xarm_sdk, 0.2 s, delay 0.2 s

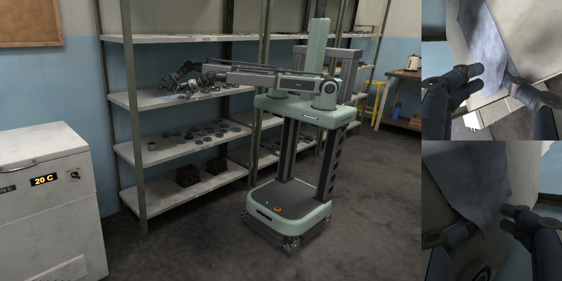R 605 -737 1009, 77 -22 -60, 58 -17 80, 19, tips 0 -18 145, 12 18 147, -12 18 147. L 604 -537 1009, 55 -64 -53, -35 40 -85, 19, tips 0 18 145, 12 -18 146, -12 -18 146. Camera 1621 976 1442, -60 -70 -38, -77 64 2
right.set_servo_cartesian([605.2, -737.2, 1008.9, 127.1, 0.1, 73.8])
right.set_gripper_position(128)
right.move_thumb(0.0, -18.5, 145.3)
right.move_index(11.5, 17.7, 146.7)
right.move_middle(-11.5, 17.6, 146.5)
left.set_servo_cartesian([604.0, -537.2, 1009.0, -122.0, 0.1, -139.2])
left.set_gripper_position(128)
left.move_thumb(0.0, 18.4, 144.8)
left.move_index(11.5, -17.7, 146.3)
left.move_middle(-11.5, -17.7, 146.4)

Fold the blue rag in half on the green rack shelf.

right.set_servo_cartesian([597.2, -738.1, 1011.5, 127.1, 0.1, 73.8])
right.set_gripper_position(132)
right.move_thumb(0.0, -19.3, 144.9)
right.move_index(11.5, 17.8, 146.3)
right.move_middle(-11.5, 17.4, 146.4)
left.set_servo_cartesian([597.9, -531.5, 1010.9, -121.9, 0.1, -139.2])
left.set_gripper_position(130)
left.move_thumb(0.0, 18.4, 145.8)
left.move_index(11.5, -17.4, 146.4)
left.move_middle(-11.5, -17.5, 146.5)
